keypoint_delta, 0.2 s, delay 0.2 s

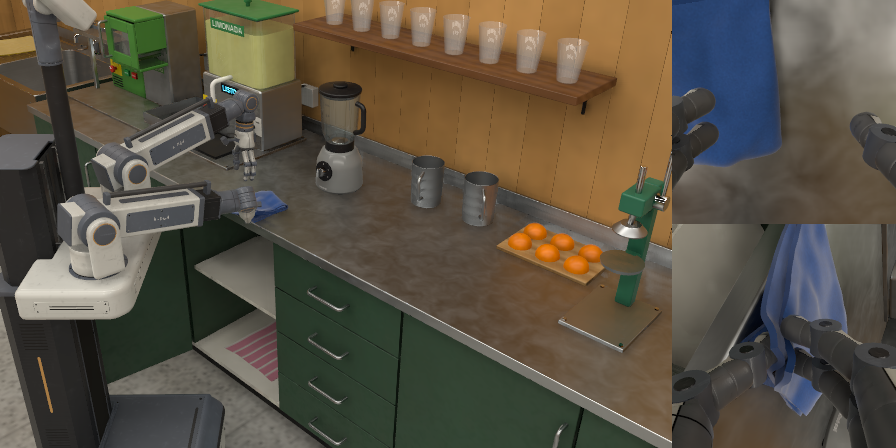R -277 1126 2105, -8 58 81, -6 -82 57, 0, tips 0 -9 147, 12 6 147, -12 7 148. L -309 1064 2266, -9 99 -8, -50 3 86, 82, tips 0 50 146, 12 -49 147, -12 -49 147. Camera 2073, 0 49 87, 100 -1 0

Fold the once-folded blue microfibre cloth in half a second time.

R512457522503532469502537474t500526485i500481490m500479489 L500500500502500496498500504t500500500i500500500m500500500
